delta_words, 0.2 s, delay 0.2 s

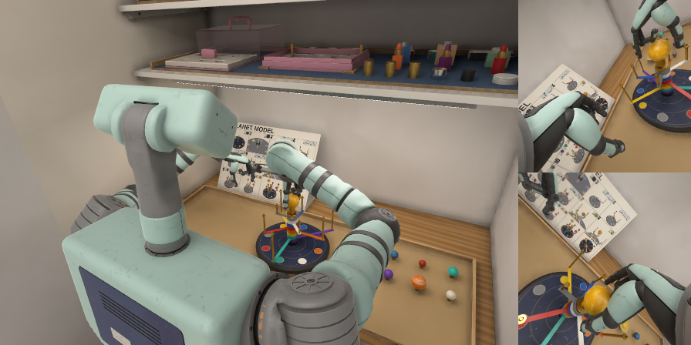R 69 542 820, -6 100 -7, 54 9 84, 47, tips 13 -1 105, 13 82 105, 5 36 63. L -82 543 947, 8 98 -15, -89 0 -46, 32, tips 13 -9 105, 13 -69 105, 5 -36 63. Base. Camera 737, -3 48 88, 100 6 0

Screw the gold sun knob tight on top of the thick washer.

R left 3 up 2 near 2 tipaway 3 tipright 3 close 11t500509500i500491500m500500500 L left 1 up 1 near 1 tipaway 0t500500500i500500500m500500500 B500500500
